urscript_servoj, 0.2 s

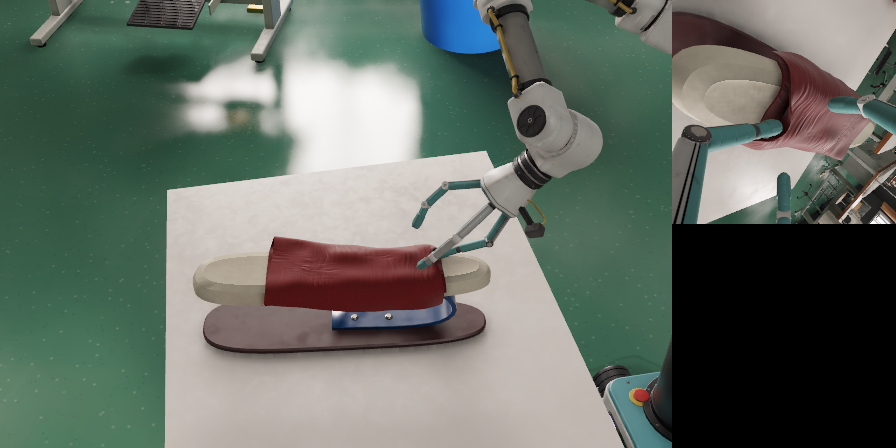R joints 122 21 -114 120 -117 79 -68, 559 -28 167, 66 -9 -74, 74 -9 67, 68, tips 0 -9 199, 48 28 199, -49 28 200. Torso joints 279. Base. Camera 824 988 1142, -8 -75 -66, -99 14 -5
servoj([2.1253, 0.3624, -1.9848, 2.0972, -2.0399, 1.3727, -1.1928])
rq_move(157)
set_thumb([0.000, -0.009, 0.199])
set_index([0.048, 0.028, 0.199])
set_middle([-0.049, 0.028, 0.200])
set_torso([0.279])
set_base([0.000, 0.000, 0.0000])

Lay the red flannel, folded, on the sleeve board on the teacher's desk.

servoj([2.1197, 0.3966, -1.9729, 2.0481, -1.9548, 1.3285, -1.2904])
rq_move(156)
set_thumb([0.000, -0.008, 0.199])
set_middle([-0.048, 0.027, 0.199])
